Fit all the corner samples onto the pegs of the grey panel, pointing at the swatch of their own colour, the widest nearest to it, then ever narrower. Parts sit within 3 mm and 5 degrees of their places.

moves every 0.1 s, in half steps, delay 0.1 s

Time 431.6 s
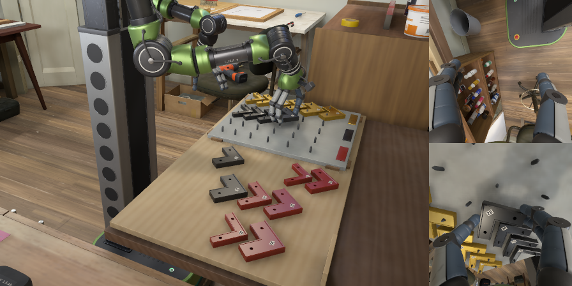C528 R561617515500600500424500434071t500456646i512541647m488547646e462570503 L500624594520596481424527559126t500575645i512426647m488426647e434544642

R497524499
R497514499500500500500
hold
hold
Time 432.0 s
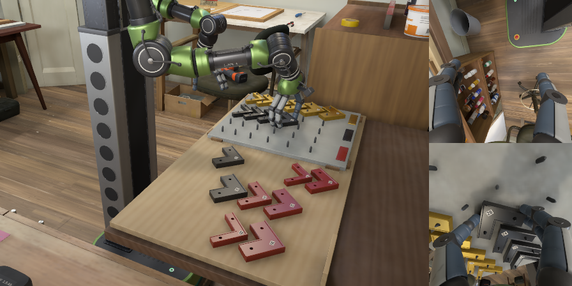C528 R562620515500600500424500435070t500456646i512541647m488547646e462570503 L500624594520596481424527559126t500575645i512426647m488426647e434544642

Rt500505499i500499500m500494500
R497500499t500502500m500498500
R497496499t500499500i500501500m500501500
R498490501t500498500i500503500m500502500
R500480500t500497500i500504500m500503500
R497472495t500496500i500505500m500504500
R481462474t500492500i500511500m500507500
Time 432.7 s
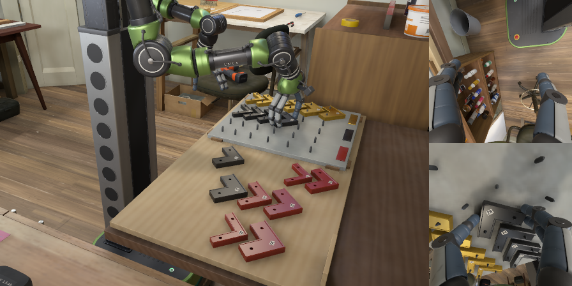C528 R561619515500600500425500434075t500454646i512543647m488549646e462570503 L500624594520596481424527559126t500575645i512426647m488426647e434544642

R461460451i500509500m500503500
R440468427
R428482411m500499500
R418492403
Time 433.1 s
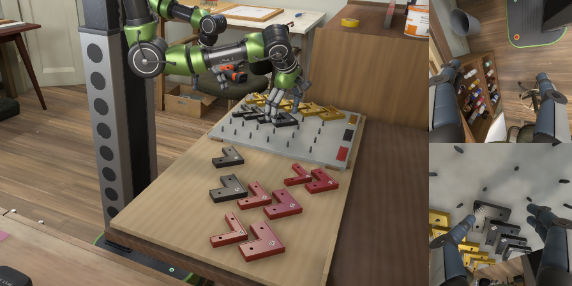C528 R557613509501600500424500434090t500447646i512552647m488554646e458571502 L500624594519596481424527559126t500575645i512426647m488426647e434544642

R415496403
R417496402
R417498399
R419498398
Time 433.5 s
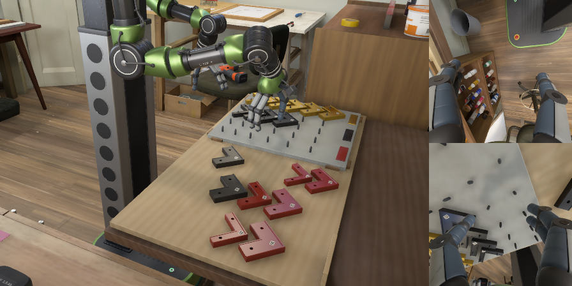C528 R542612492501600500424501434090t500446646i512553647m488553646e447572502 L499624594520596481424527559126t500575645i512426647m488426647e434544642

R419498395
R417498394
R417498394
R423508407
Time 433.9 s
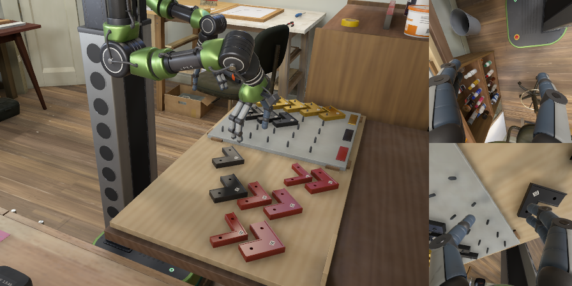C528 R529611475501600500424501434090t500446646i512553647m488553646e441572504 L499624594520596481424527559126t500575645i512426647m488426647e434544642

R434516421
R455526446
R471530466
R487524484
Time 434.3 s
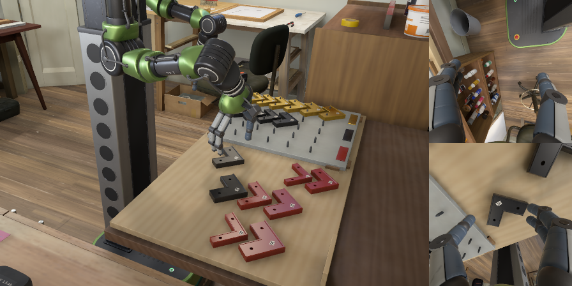C528 R517613461501600500424501434090t500446646i512553647m488553646e440572506 L499624594520596481424527559126t500575645i512426647m488426647e434544642

hold
hold
hold
hold
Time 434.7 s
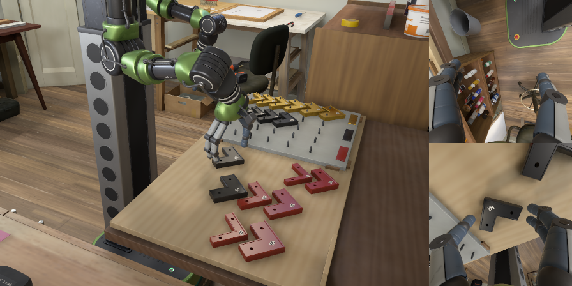C528 R515617459500600500424500434090t500446646i512553647m488553646e440572506 L499624594520596481424527559126t500575645i512426647m488426647e434544642

hold
R498506501500502500500
R497514499
R497524499
R499530498
R499528498
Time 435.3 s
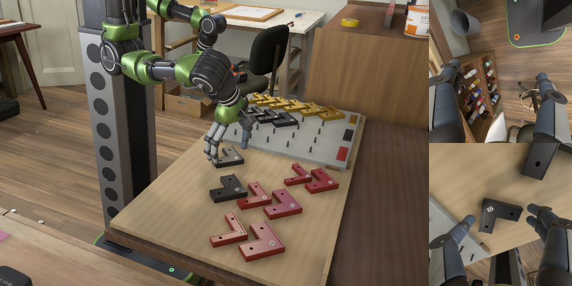C528 R515619458500600500424500435090t500446646i512553647m488553646e440572506 L499624594520596481424527559126t500575645i512426647m488426647e434544642

R499522498
hold
hold
hold
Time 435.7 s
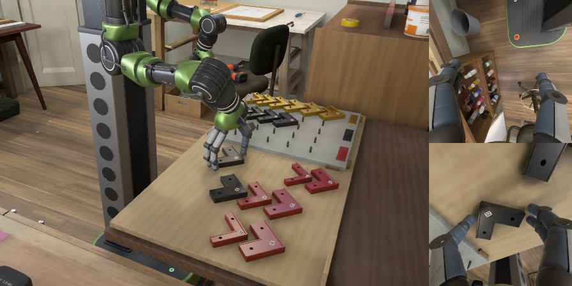C528 R515623458500600500424500435090t500446646i512553647m488553646e440572507 L499624594520596481424527559126t500575645i512426647m488426647e434544642

hold
R499502503t500508500i500492500m500491500
Rt500502500i500499500m500498500
Rt500506500i500496500m500495500
Rt500505500i500495500m500495500
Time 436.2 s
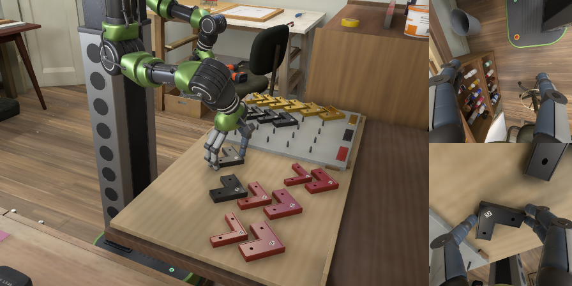C528 R515623458500600500424500435082t500450646i512550647m488549646e439572507 L499624594520596481424527559126t500575645i512426647m488426647e434544642

Ri500495500
R500500500t500499500i500495500m500499500
Rt500502500i500499500m500498500
Rt500506500i500498500m500495500
Rt500508500i500497500m500494500
R500498500t500508500i500496500m500493500
R499482498i500496500m500491500
